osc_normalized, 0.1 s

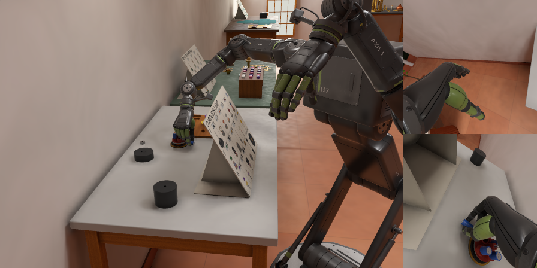R 347 -517 35, -8 12 -99, 83 56 0, 5, tips 15 31 125, 16 58 126, 6 44 68, -10 42 60, -22 40 55. L 550 215 436, 0 0 -100, -100 0 0, 96, tips 15 12 123, 21 -106 124, 4 -106 125, -13 -107 122, -28 -104 102. Base. Camera 1148 733 708, -52 -76 -40, -82 58 -3

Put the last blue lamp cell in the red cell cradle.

[-0.025, -0.008, 0.001, 0.001, -0.001, 0.107, 1.00, 0.000, 0.000, 0.000, 0.000, 0.000, 0.000, 0.000, 0.000, 0.000, 0.000, 0.000, 0.000, 0.000, 0.000, 0.000, 0.000, 0.000, 0.000, 0.000, 0.000, 0.000, -1.00, 0.000, 0.000, 0.000, 0.000, 0.000, 0.000, 0.000, 0.000, 0.000, 0.000, 0.000, 0.000, 0.000, 0.000, 0.000, 0.000, 0.000, 0.000]
